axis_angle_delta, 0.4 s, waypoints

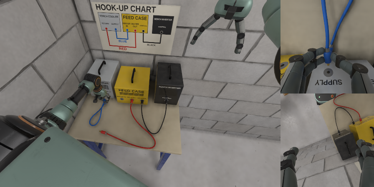R 623 5 1372, 0 0 -100, 0 100 0, 126, tips 0 -75 146, 12 74 147, -12 74 147. L 483 527 880, 16 5 -99, -26 97 0, 10, tips 0 15 145, 12 -13 146, -12 -12 146. Base. Camera 122 39 1603, 57 31 -76, 47 -88 0

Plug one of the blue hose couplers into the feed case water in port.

right position: 0.0 0.0 0.0
left position: -1.2 -6.9 1.1; rotation: -0.46 0.64 0.62 0.8; gripper: 0.0; thumb: 0.0 -1.9 -0.8; index: 0.0 1.4 -0.6; middle: 0.0 1.6 -0.7
base: 0.0 0.0 0.0
